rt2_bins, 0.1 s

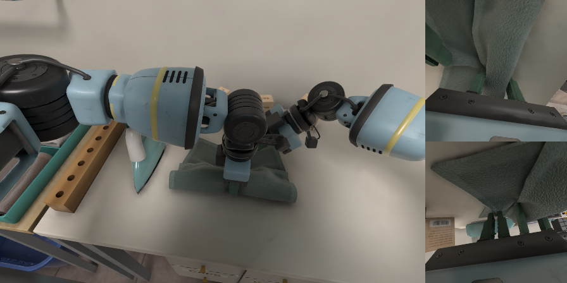R 557 -29 865, -18 73 -66, -97 -24 0, 8. L 464 -1 842, 0 0 -100, -100 0 0, 40. Base. Head 9 49. Camera 201 12 1281, 65 10 -75, 15 -99 0

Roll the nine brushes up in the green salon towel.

0 128 133 127 128 128 128 244 128 128 128 128 128 128 166 128 128 128 128 128
